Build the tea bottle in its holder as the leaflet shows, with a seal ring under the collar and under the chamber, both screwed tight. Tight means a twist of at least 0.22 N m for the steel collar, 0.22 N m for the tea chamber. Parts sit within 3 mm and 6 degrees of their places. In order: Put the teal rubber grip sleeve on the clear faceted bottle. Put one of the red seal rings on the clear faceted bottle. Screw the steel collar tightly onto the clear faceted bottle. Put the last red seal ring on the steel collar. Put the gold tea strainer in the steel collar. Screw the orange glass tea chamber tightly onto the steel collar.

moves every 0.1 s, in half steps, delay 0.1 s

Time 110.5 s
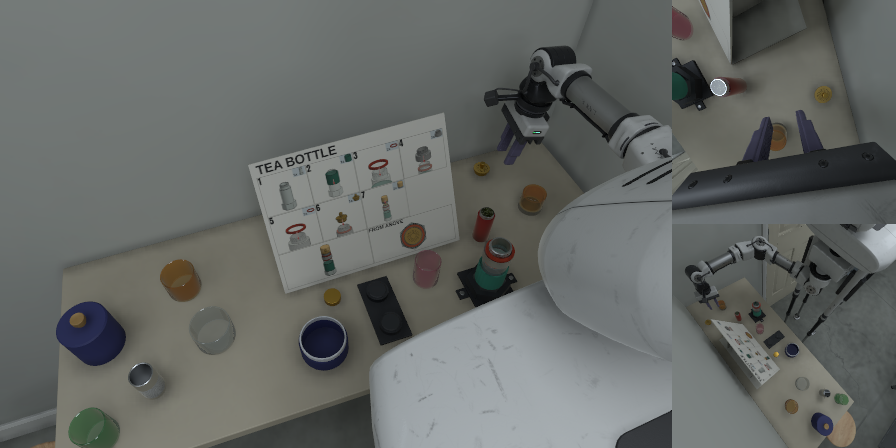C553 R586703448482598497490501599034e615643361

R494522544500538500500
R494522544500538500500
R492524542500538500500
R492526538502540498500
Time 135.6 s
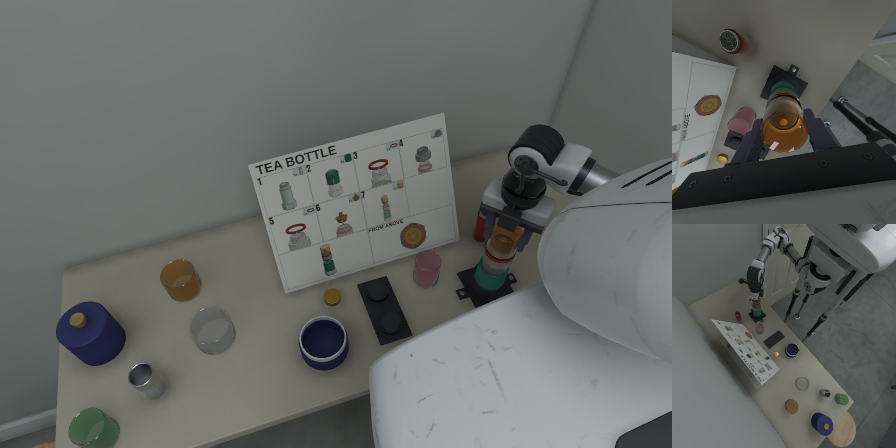C553 R571696384500600500584500446053e636647323

R500502500500616500500
R500502500500616500500
R500502500500616498500
R500502500500616498500
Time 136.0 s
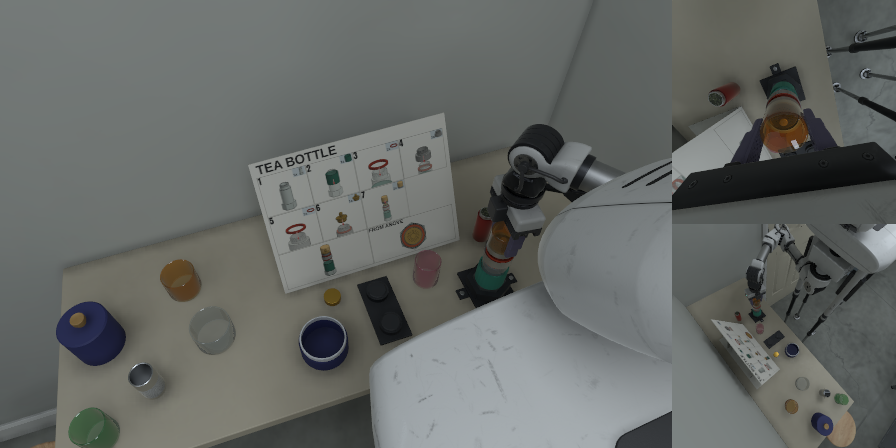C553 R570696385500600500517500401053e635641322

R502502500502616498500
R502502500502616500500
R502502500500616500500
R500502500500616498500
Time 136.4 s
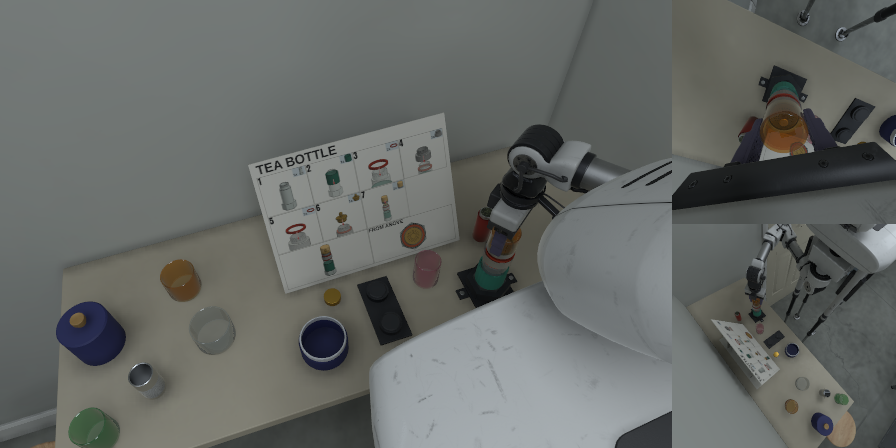C553 R570696385500600500438500421053e634634320

R500502500500616498500
R500502498500616498500e494480498
R502502500500616498500e500496502
R502502500500616498500
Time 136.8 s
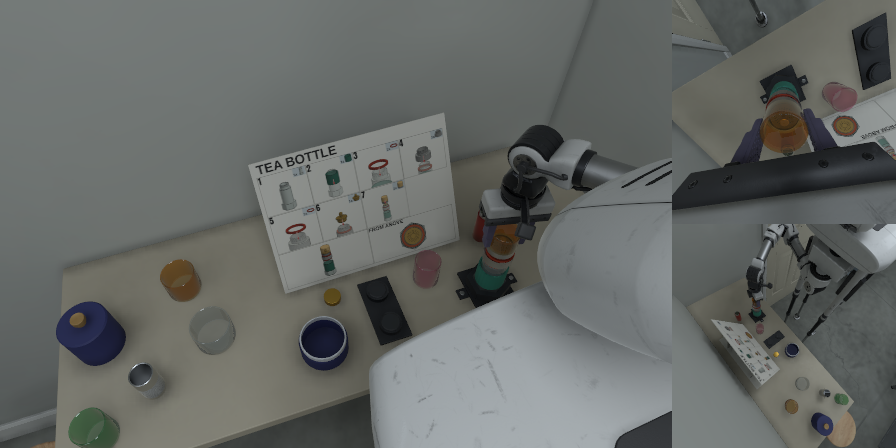C553 R570697385499600500400499503053e633627319

R502502500500616498500e500502504
R502502500500616498500e500504504
R502502502498616498500e496496504
R502502500498616498500e498500506
